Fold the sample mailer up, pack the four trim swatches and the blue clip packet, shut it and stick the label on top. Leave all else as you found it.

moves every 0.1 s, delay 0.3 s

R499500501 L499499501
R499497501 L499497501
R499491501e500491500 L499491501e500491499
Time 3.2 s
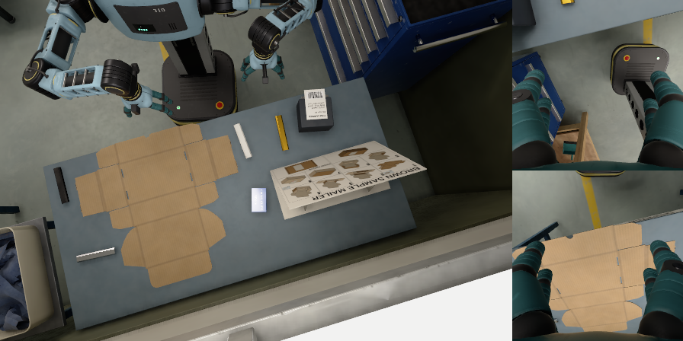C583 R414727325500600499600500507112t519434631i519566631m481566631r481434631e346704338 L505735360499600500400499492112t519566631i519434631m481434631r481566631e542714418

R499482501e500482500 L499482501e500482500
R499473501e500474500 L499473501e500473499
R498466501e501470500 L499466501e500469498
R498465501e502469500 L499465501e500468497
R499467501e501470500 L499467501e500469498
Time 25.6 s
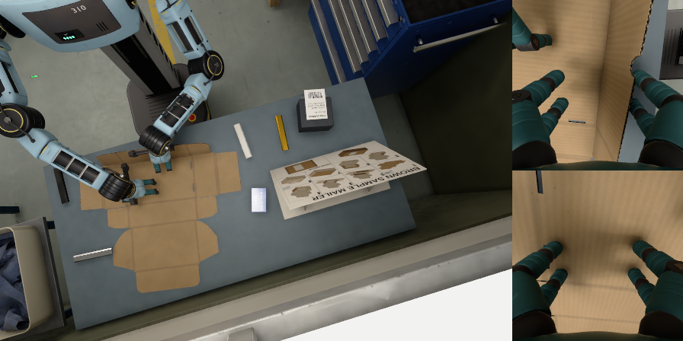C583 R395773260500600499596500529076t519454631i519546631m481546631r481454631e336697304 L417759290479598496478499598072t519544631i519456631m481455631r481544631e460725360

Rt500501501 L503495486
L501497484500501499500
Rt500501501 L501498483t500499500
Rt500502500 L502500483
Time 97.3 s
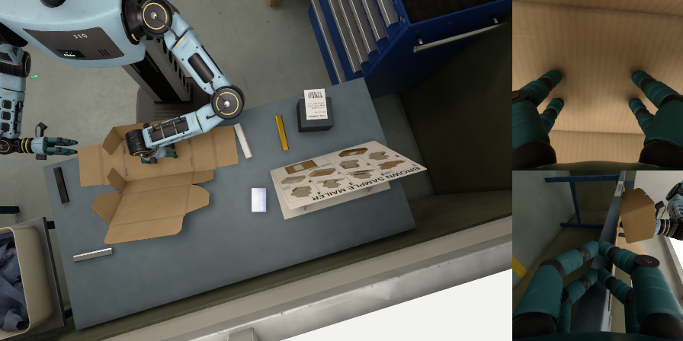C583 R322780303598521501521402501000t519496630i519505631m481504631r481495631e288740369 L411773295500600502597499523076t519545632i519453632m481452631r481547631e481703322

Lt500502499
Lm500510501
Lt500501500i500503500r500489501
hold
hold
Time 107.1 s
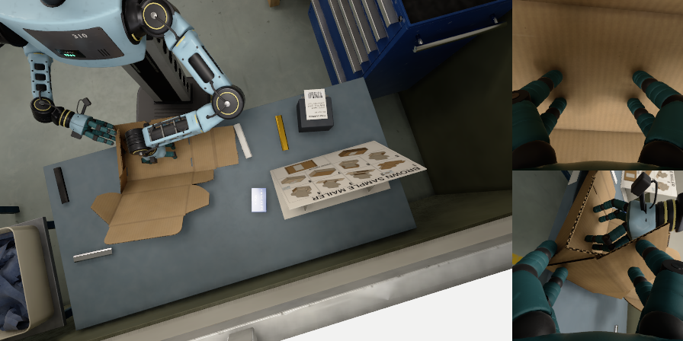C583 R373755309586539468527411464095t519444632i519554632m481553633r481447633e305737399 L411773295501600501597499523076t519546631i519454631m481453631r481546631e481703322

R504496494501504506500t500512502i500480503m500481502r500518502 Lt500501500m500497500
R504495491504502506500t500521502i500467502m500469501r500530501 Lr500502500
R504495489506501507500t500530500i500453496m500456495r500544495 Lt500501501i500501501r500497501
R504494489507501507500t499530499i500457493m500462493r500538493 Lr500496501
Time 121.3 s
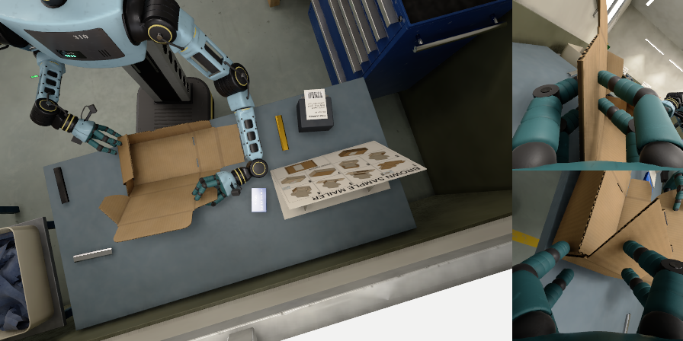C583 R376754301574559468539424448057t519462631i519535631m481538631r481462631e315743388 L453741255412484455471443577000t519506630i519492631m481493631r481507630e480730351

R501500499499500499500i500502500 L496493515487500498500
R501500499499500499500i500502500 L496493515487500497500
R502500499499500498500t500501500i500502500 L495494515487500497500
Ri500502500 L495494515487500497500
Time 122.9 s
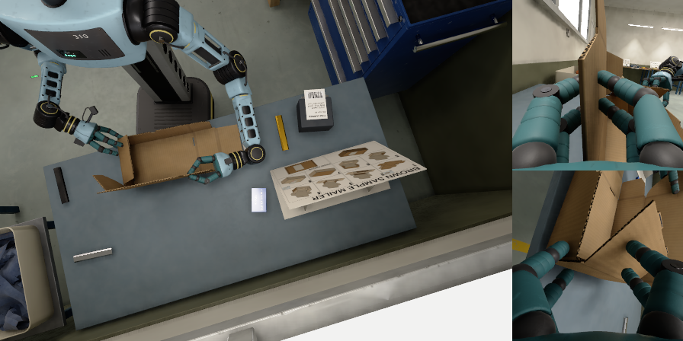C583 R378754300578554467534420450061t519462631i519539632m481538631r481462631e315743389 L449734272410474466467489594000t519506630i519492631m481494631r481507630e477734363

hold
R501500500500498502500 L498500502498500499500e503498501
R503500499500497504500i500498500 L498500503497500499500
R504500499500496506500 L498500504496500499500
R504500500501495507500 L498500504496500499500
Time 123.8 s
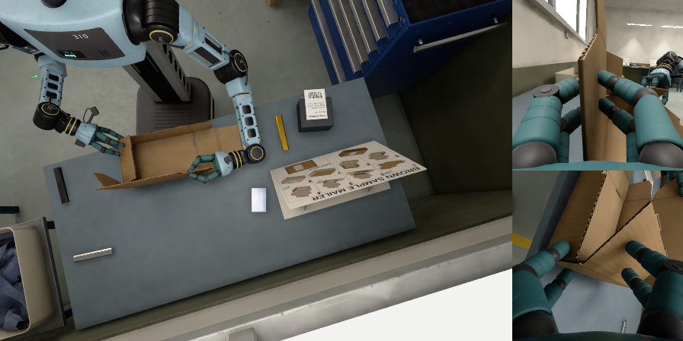C583 R379754299575560472542424451060t519462631i519538631m481538631r481462631e315745384 L449734273409473467467494594000t519506630i519492631m481494631r481507630e478734364

R503501500499497508500 L498500505496500499500
R503501500498497508500t500501500 L498500504496500499500t499491496i500520489
R503501500498497508500 L498500504496500499500
R503502501498498509500i500499500 L498501504496500499500
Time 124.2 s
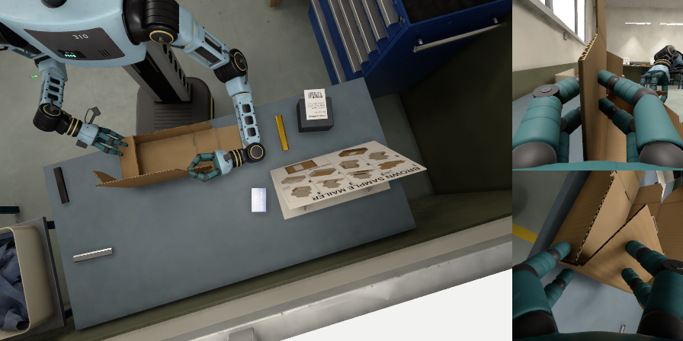C583 R380755300571566475551427453059t518463631i519538631m481538631r481462631e315746379 L449733275409473468467498594000t519506630i519492631m481494631r481507630e478734365

R503502501498498509500 L498501505496500499500
R503503501498498509500t501500500 L498500505496500499500
R503503501498498508500 L498500505496500499500
R502504501499498508500 L498501505496500499500
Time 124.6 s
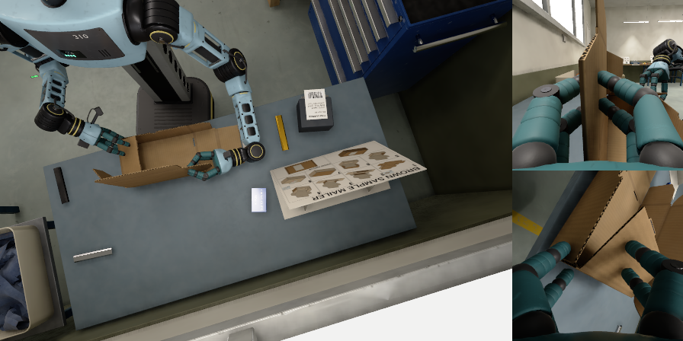C583 R381755300565572475558432456059t518463631i519538631m481538631r481462631e315747376 L449733276409472469467503594000t518506630i519492631m481494631r481507630e477735366

R502503501499498508500 L498501505496500499500
R502503501499498509500 L498501505
R502503501498498508500t500499500 L498501505497500499500
R503503501498498508500t499499500 L498501505497500499500
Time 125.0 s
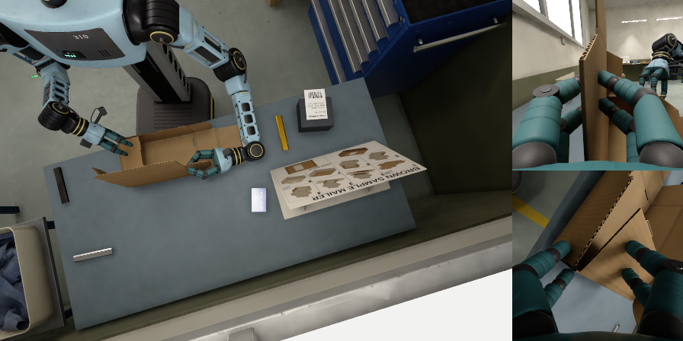C583 R382756300559577476566437459059t519463631i519538631m481538631r481462631e316747373 L448733278409472470467507594000t518506630i519492631m481494631r481507630e477735366

R503503501498498508500e496501485 L498501504497500499500
R503502501499498509500e492501479
R503501501500498509500e490500475
R502501501502498508500e493499474
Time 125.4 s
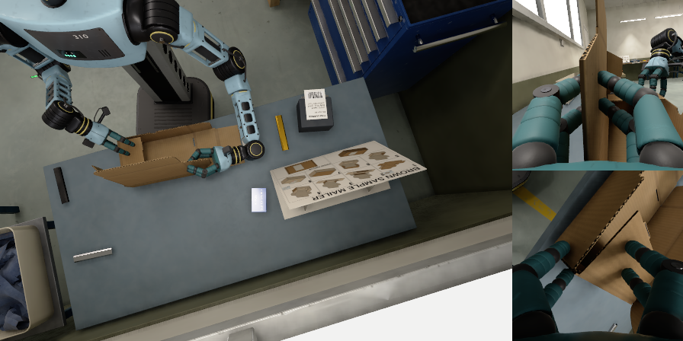C583 R383757300552582475572442461060t519462631i519538631m481538631r481462631e316747370 L448733279409472471467510594000t518506630i519492631m481494631r481507630e476735367

R502501500502499508500e496499475
R501501500503499507500e499499477
R501500500502499505500e500499483
R500500500501499503500
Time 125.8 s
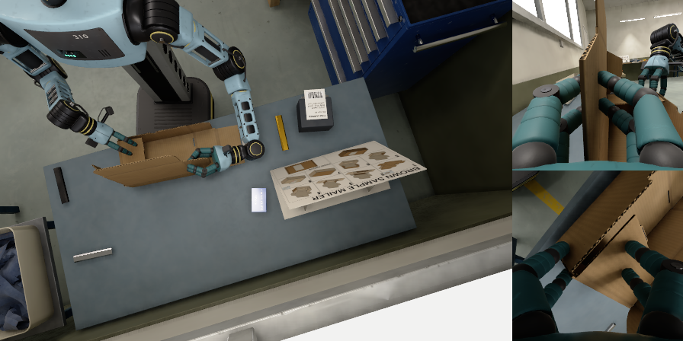C583 R383758300544587477578450462060t518462631i519538631m481538631r481462631e314747362 L448733279409471471467511594000t518506630i519492631m481494631r481507630e476735367

hold
hold
Ri500501500
hold
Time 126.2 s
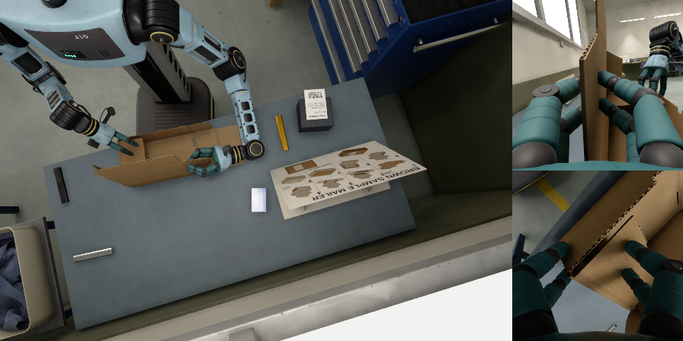C583 R384758300540589478581454462060t518462631i519537631m481538631r481462631e313747357 L448733279409471472467511594000t518506630i519492631m481494631r481507630e476735367

R499500500501498501500
R497500500503495503500
R496499500504492505500
R495499500504490506500 Li500521488m500517491
R495499500503489506500
R496500500503488506500e494494476
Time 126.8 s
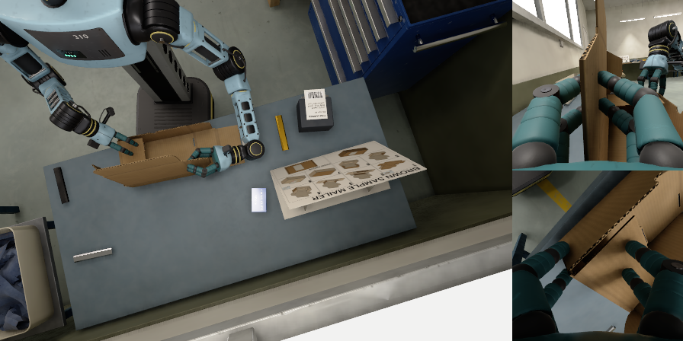C583 R383758300539590482583457465061t518462631i519538631m481539631r481462631e314747355 L448733279408471472467511594000t518506630i519492631m481494631r481507630e476735367

R497500499502488506500e488492472
R497500498502488506500e485490468
R498500497502488505500m500498500e489490471
R499500496502487505500m500497500e492490474
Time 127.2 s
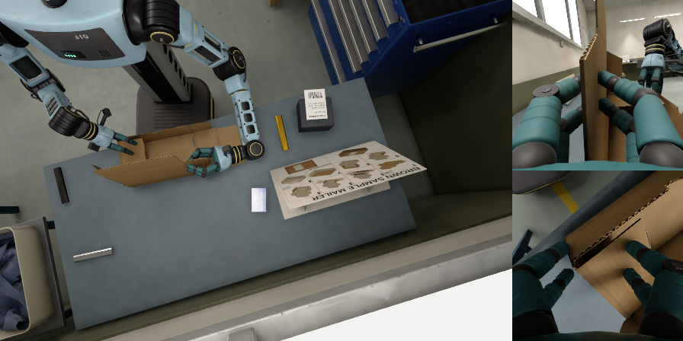C583 R382758300534593489590464475061t518462631i519539631m481540631r481462631e313745348 L448733279408471472467511594000t518506630i519492631m481494631r481507630e476735367

R500501495501487504500e493489474
R501501494501487504500e495488475 Lt500492497r500481490
R503502494500488505500e497488476
R504503494500488505500e498486475
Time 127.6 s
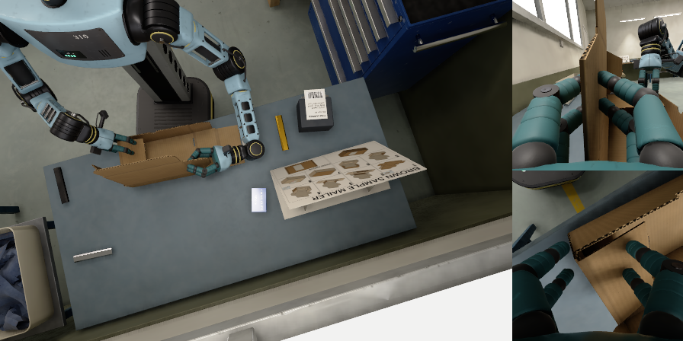C583 R382758299530595495595470488061t518462631i519539631m481538631r481462631e310742339 L448733279408471472467511594000t518506630i519492631m481494631r481507630e476735367

R504503494500488505500e500486476
R504503494500488505500e501486477
R504503494500488506500e502485477
R504503495500489507500e504485477
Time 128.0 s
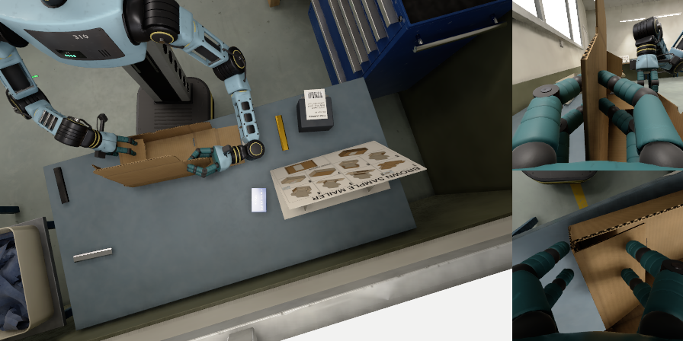C583 R383758297525597499597475502061t518462631i519539631m481537631r481462631e309737330 L448733279409471472467511594000t519506631i519492631m481494631r481507630e476735367

R504504495499490508500e505485478
R504504496499490508500m500501500e506484478
R503505496499492509500e508484480
R502505497498495511500i500499500e510485482
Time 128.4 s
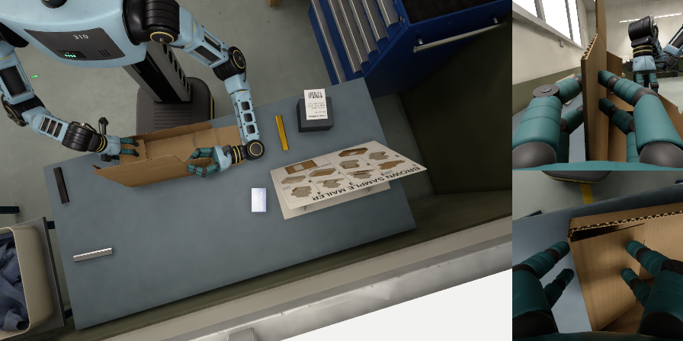C583 R384759295517598501597483515061t518462631i519539631m481537631r481462631e310733323 L448733279409471472467511594000t519506631i519492631m481494631r481507630e476735367

R501505497498498510500e510487485
Rm500500501
hold
Rm500500501
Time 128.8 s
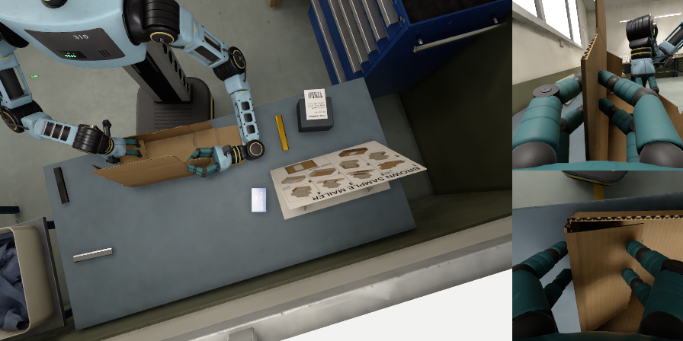C583 R385761294506600500597494522061t518462631i519538631m481538631r481462631e312728317 L448733279409471472467511594000t519506631i519492631m481494631r481507630e476735367

hold
hold
R498499501t500503500i500495500m500496500r500504500
R497497501500501501500t500506499i500490499m500491498r500510499
R495498500m500491498
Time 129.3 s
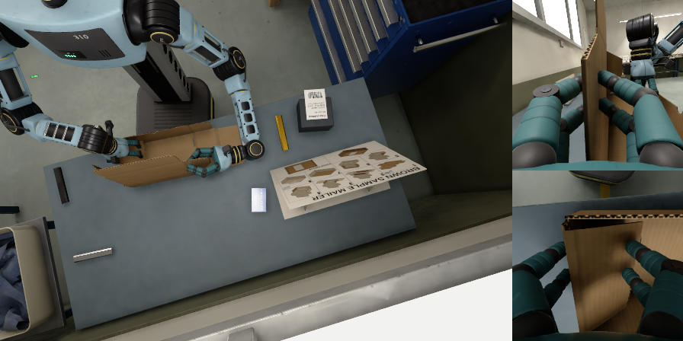C583 R385761293504600500597496522061t518462631i519538631m481538632r481462631e313727316 L448733279409471472467511594000t519506631i519492631m481494631r481507630e476735367

R494499499t500506500i500490499m500490499r500509499
R494501499500500501500t500506500i500491499m500491499r500509499
R494502499t500505500i500492499
R494503500
R493503500499500501500
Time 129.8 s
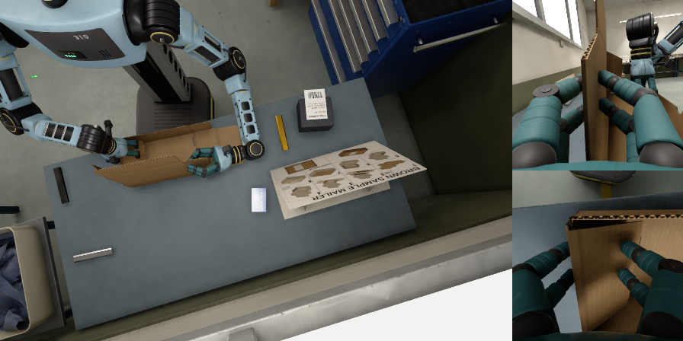C583 R384761293503600500598497521047t518469630i519531631m481531630r481470631e312727316 L448733279408471472467511594000t519506631i519492631m481494631r481507630e476735367

R493503500
R493502500499500502500t500504499i500492499m500492499r500506499 Li500522487
R493503500t500505499i500492499m500492499
R494503500i500492499m500492499
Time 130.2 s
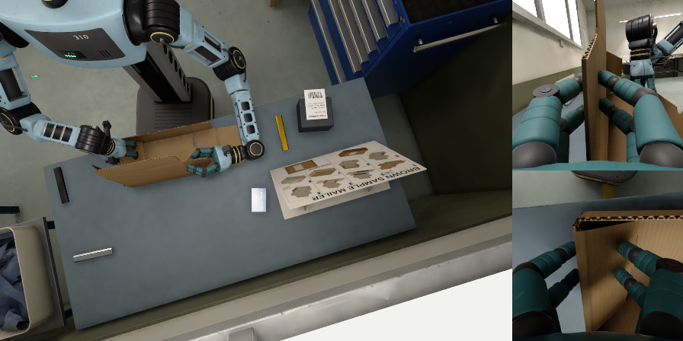C583 R382761293502600500598498521040t518472630i519528630m481528630r481475630e311727316 L448733279408471472467511594000t519506631i519492631m481494631r481507630e476735367

R494503500t500503500i500493499m500493499r500503500
R494502500500500501500
hold
Rr500501500
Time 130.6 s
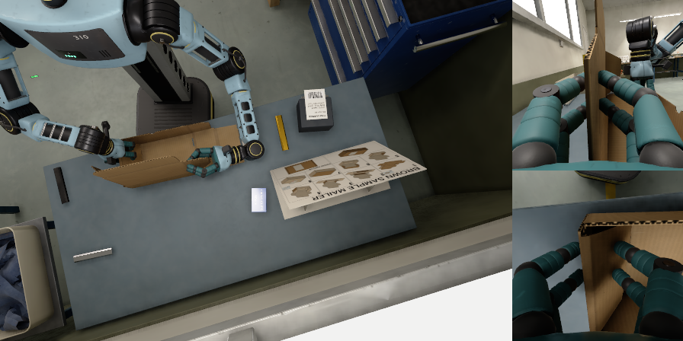C583 R381762293501600499598499521032t518477629i519524630m481525630r481480629e310727316 L448733279408471472468511594000t519506631i519492631m481494631r481507631e476735368

hold
hold
hold
hold
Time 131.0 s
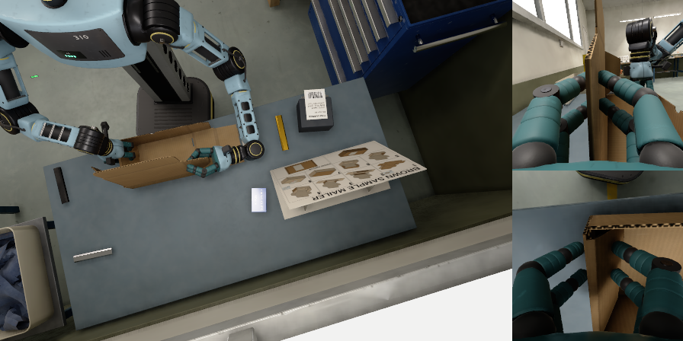C583 R380763292500600499598500521029t518478630i519523630m481523630r481481629e310727316 L448733279408471472467511594000t519506631i519492631m481494631r481507631e476735368

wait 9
Rt500503500i500493499m500493499r500503500
hold
Rm500493499
Rt500502500r500502499 Lm500516492r500480489
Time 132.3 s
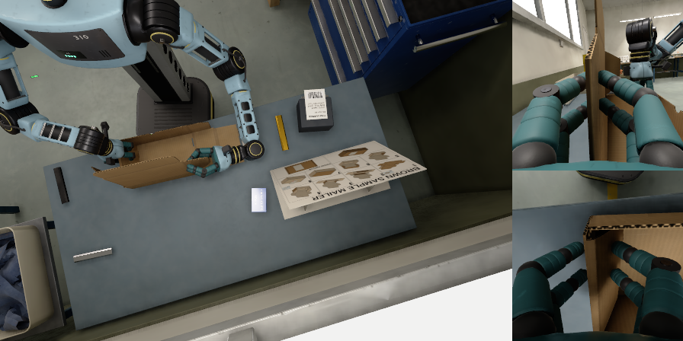C583 R380763292500600499598500521028t518478630i519522630m481523630r481481629e310727316 L448733279408471472467511594000t519506631i519492631m481494631r481507631e476735368

Ri500495499m500494499r500502499
Rt500504499i500492498m500491498r500506498
Rt500505499i500491497m500490497r500507498
Rt500505499i500490497m500489497r500508498
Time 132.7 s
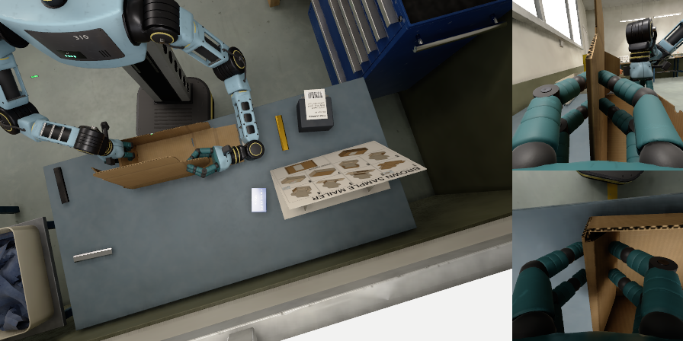C583 R380763292500600499598500521022t518481630i519519630m481520630r481483629e310727316 L448733279408471472467511594000t519506631i519492631m481494631r481507631e476735368

Rt500505499i500490497m500489497r500509497
Rt500506499i500490497m500489497r500510497
Rt500506498i500489496m500488496r500511496
Rt500507498i500488496m500487495r500513496
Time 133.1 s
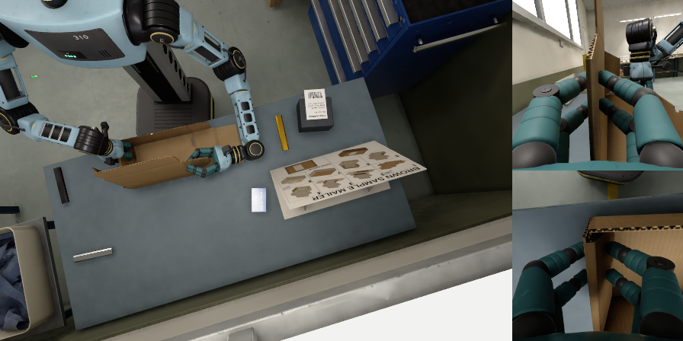C583 R379763292500600499598500521015t518484629i519515629m481517630r481485629e309727316 L448733279408471472467511594000t519506631i519492631m481494631r481507631e476735368

Rt500508497i500487495m500485494r500514494
Ri500485494m500484493r500515493
Rt500509496i500484493m500483493r500516493
Rt500510496i500483493m500482492r500517492
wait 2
R499499501
R498499502
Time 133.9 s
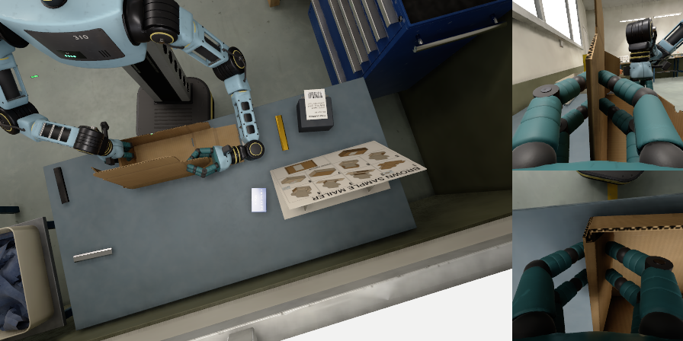C583 R379763292500600499598500521014t518485629i519515629m481516630r481486629e309727316 L448733279408471472467511594000t519506631i519492631m481494631r481507631e476735368

hold
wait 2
R498499501501499497500t500512495i500479491m500478490r500521490
R497499501501499495500t500517492i500473486m500472485r500527485
R497499501501500492500i500472485m500471484r500528484
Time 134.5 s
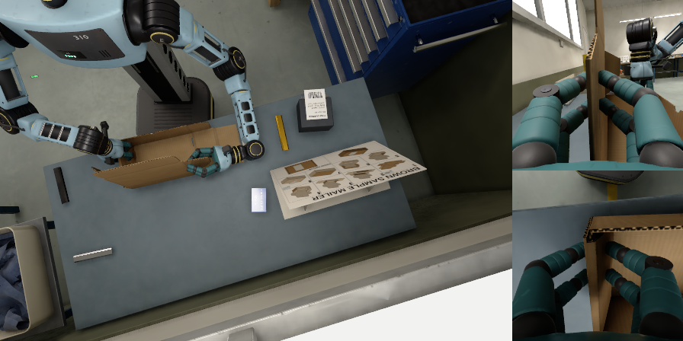C583 R379763293500600499598500521014t518485629i519515629m481516630r481486629e309727316 L448733279408471472467511594000t519506631i519492631m481494631r481507631e476735368

R496499500501500492500t500517491i500471483m500471483r500529483
R496499500502500491500t500517491i500470482m500470482r500529482
R496499500502500491500t500518491i500469481m500469481
R497499501502500491500m500469481r500529481
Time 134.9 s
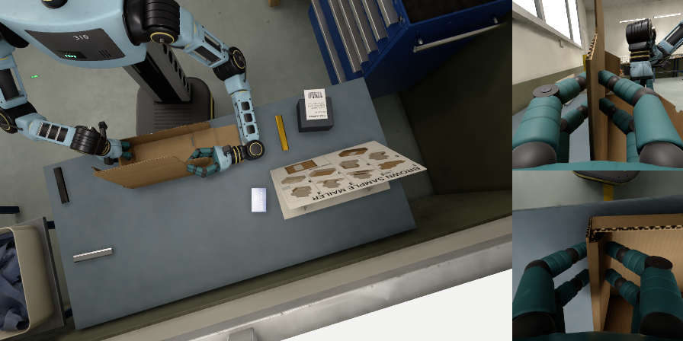C583 R379763293506600500598494521012t518486629i519515630m481515630r481487629e306728318 L448733279409471472467511594000t519506631i519492631m481494631r481507631e476735368

R497499501502500491500
hold
hold
hold
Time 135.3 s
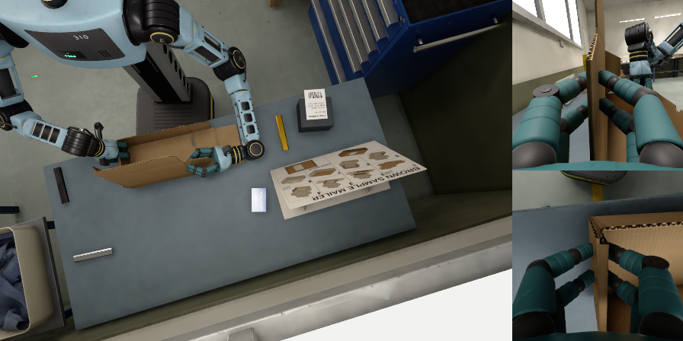C583 R379762293516599502596484521003t518490627i519509627m481510628r481491627e302729320 L448733279409471472467511594000t519506631i519492631m481494631r481507631e476735367

hold
R500500501499500503500
R500501501498500507500
R501501501498499510500
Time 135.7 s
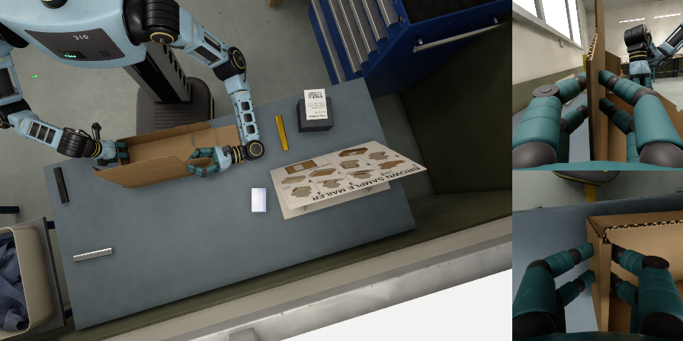C583 R378762293520598503596480521003t518490627i519510628m481510628r481491627e301729321 L448733279409471472467511594000t519506631i519492630m481494631r481507631e476735368

R501501500498499511500
R502501500498500511500
R502501500497500511500
R502501501497500511500
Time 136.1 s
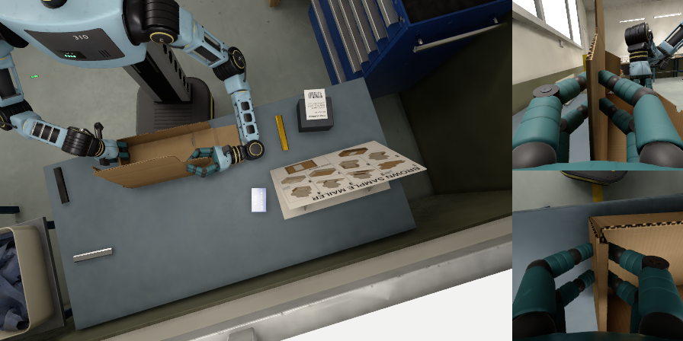C583 R378763293510599502597489521003t518490627i519509628m481510628r481491627e304728319 L448733279408471472468511594000t519506631i519492631m481494631r481507631e476735368

R501501501497500510500i500475484m500475484r500527482e512492490
Re508493492
hold
hold
